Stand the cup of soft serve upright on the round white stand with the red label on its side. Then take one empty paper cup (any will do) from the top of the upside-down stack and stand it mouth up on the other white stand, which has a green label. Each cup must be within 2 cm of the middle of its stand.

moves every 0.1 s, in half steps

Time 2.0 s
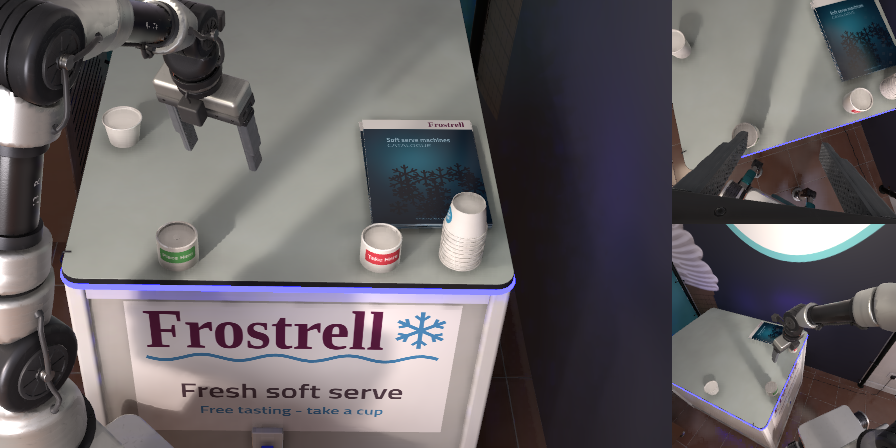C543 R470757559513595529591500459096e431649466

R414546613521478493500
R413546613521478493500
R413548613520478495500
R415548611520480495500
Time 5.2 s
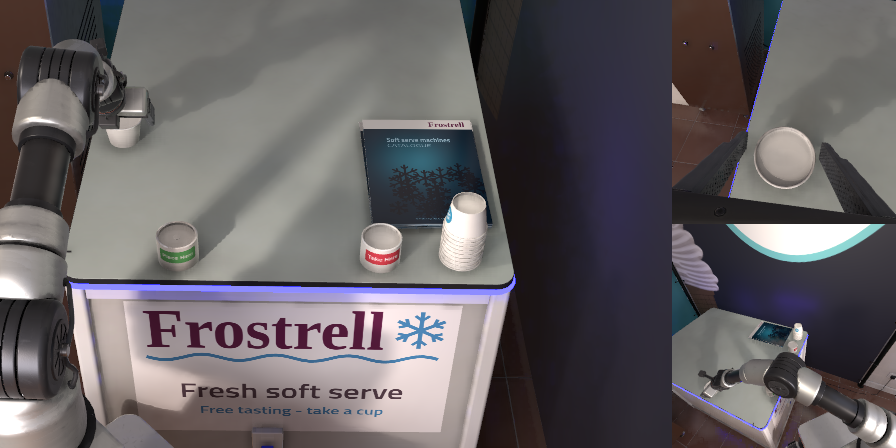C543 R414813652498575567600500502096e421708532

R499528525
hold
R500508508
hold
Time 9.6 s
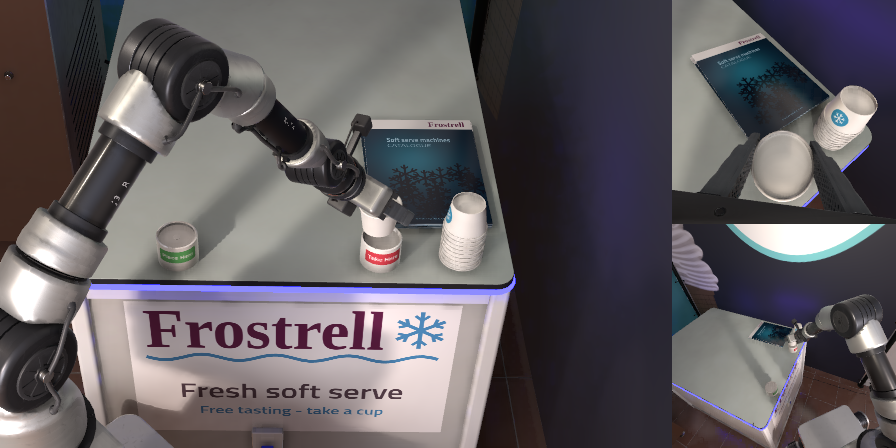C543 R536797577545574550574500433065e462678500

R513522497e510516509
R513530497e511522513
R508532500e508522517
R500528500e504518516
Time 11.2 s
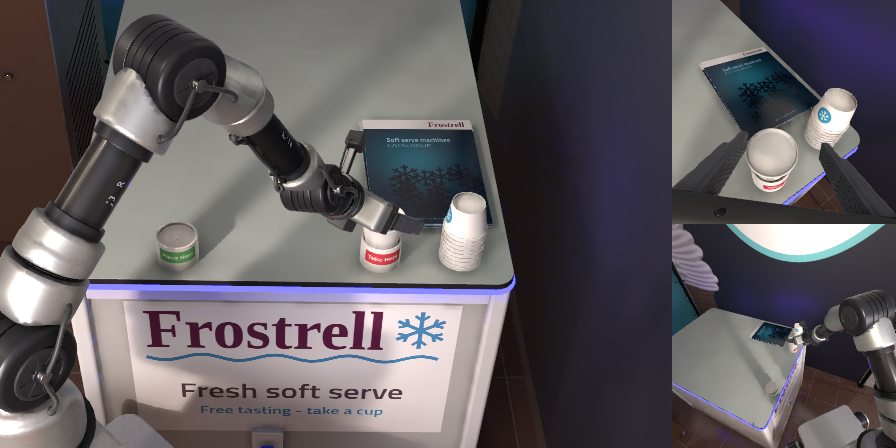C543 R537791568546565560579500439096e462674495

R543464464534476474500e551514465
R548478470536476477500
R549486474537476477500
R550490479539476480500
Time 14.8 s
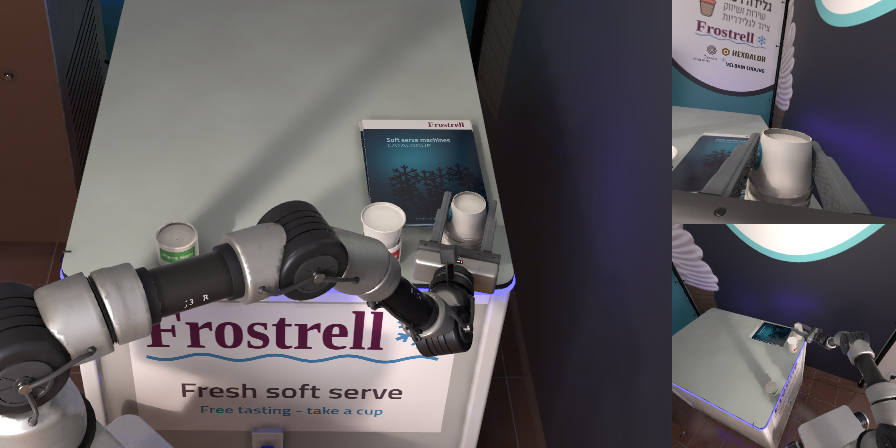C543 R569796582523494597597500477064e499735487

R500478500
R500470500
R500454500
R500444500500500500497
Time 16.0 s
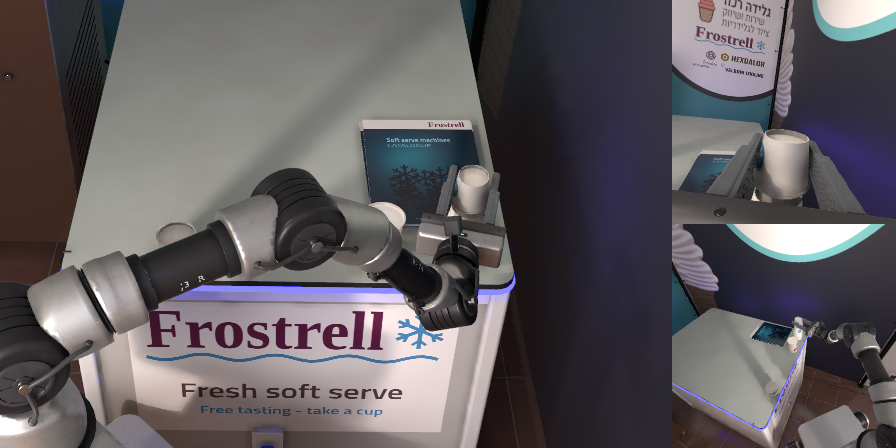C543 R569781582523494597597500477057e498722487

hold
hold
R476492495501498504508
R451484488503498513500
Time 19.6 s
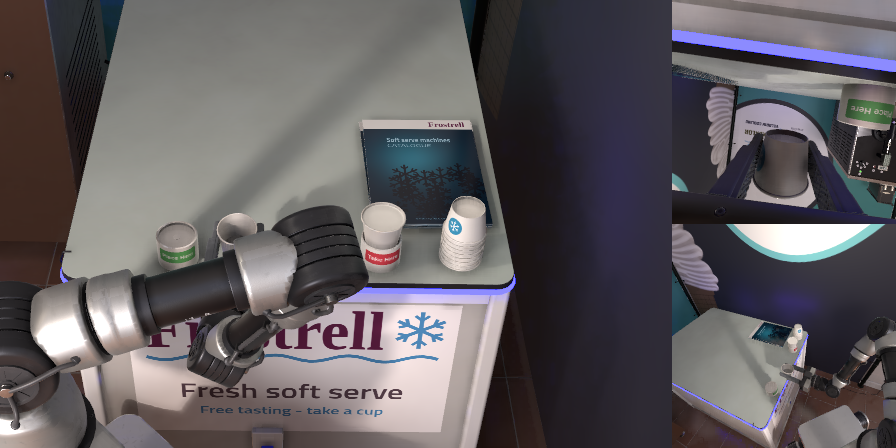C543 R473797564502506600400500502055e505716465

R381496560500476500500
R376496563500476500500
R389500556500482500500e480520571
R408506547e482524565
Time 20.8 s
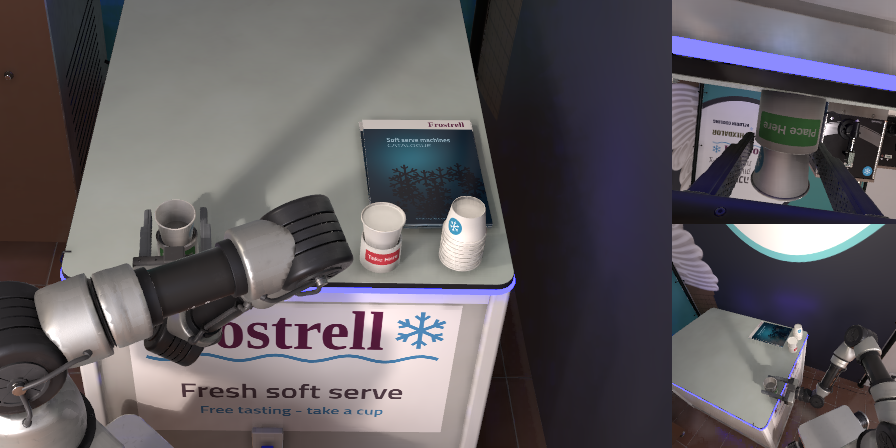C543 R447804578489506599401500489089e501728483

hold
hold
hold
R503496482
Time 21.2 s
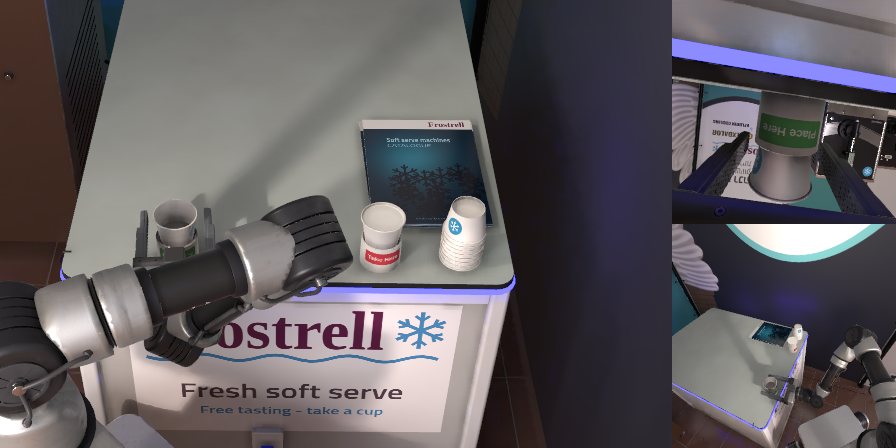C543 R447804578489506599401500489091e501729483

R504490464
R508478436
R509468417e516458450
R511454408
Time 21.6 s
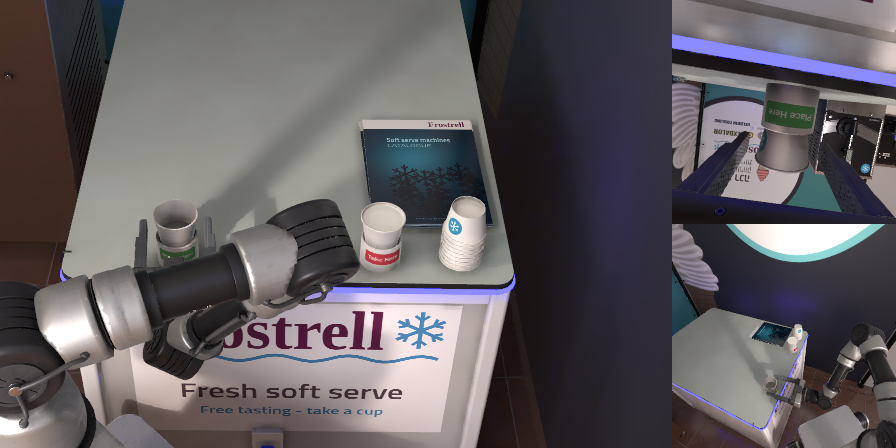C543 R448801569490506599401500490091e503725478

R511446410
R508448425
R507456444
R503472466
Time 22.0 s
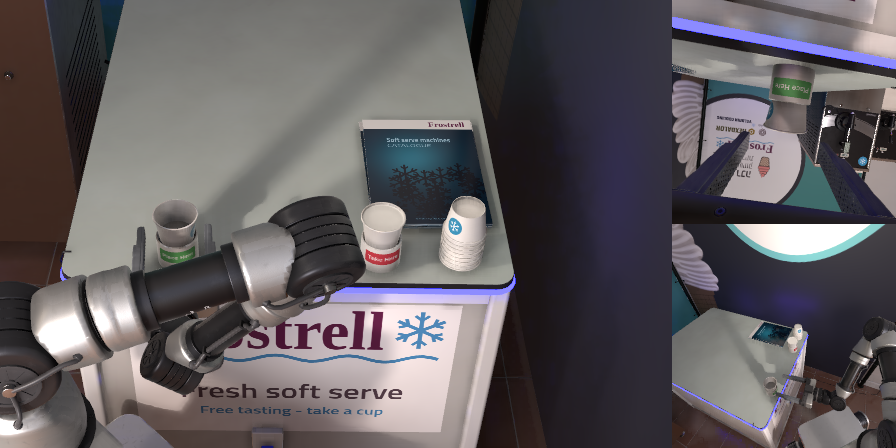C543 R450792555490506599401500490091e504716469

hold
hold
R500498500
hold
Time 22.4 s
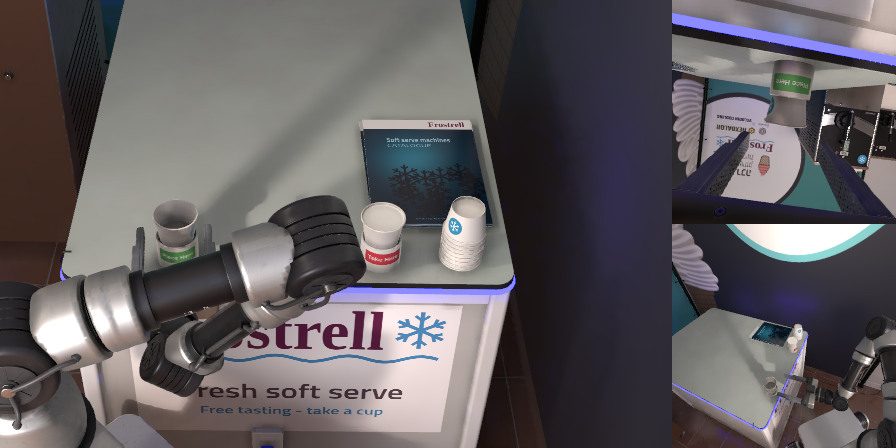C543 R450791554490506599401500489091e504714467

hold
hold
hold
hold
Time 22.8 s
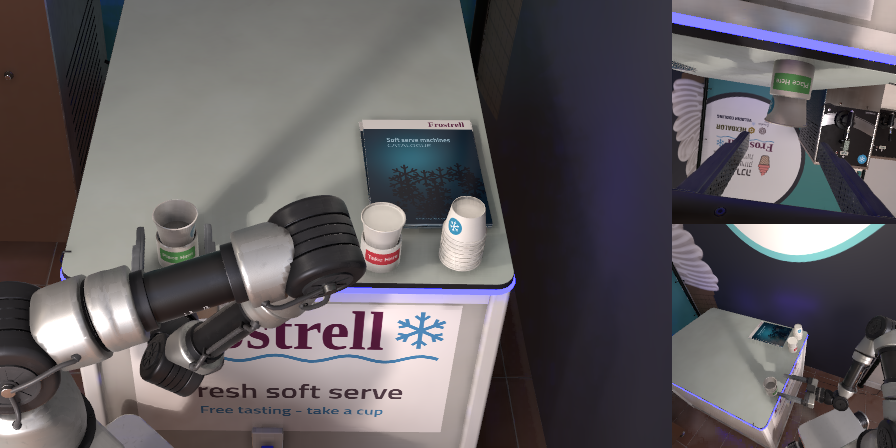C543 R450791554489506599401500489091e504714467

hold
hold
hold
hold
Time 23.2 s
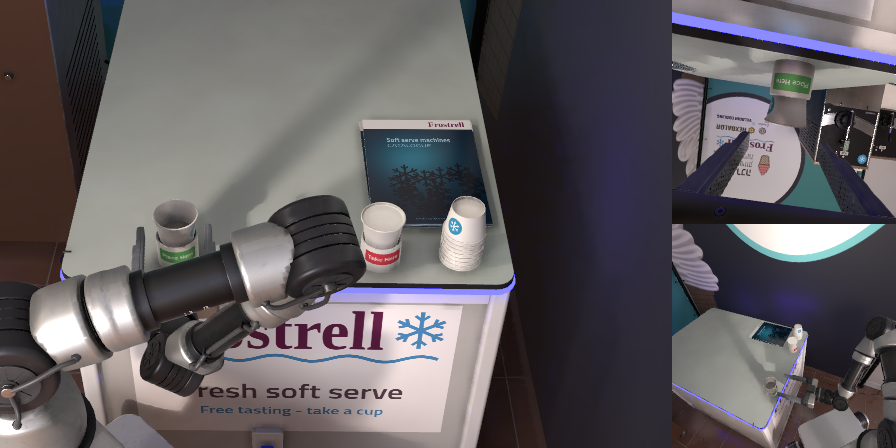C543 R450791554489506599401500489091e504714467

hold
hold
hold
hold
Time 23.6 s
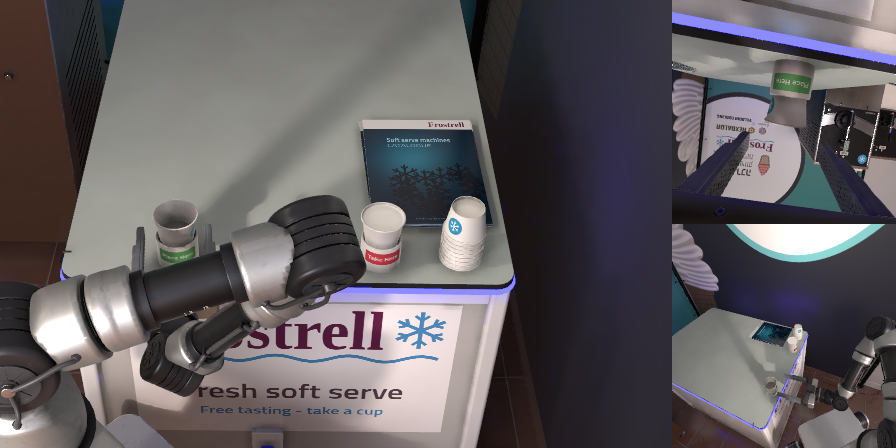C543 R450791554489506599401500489091e504714467

done
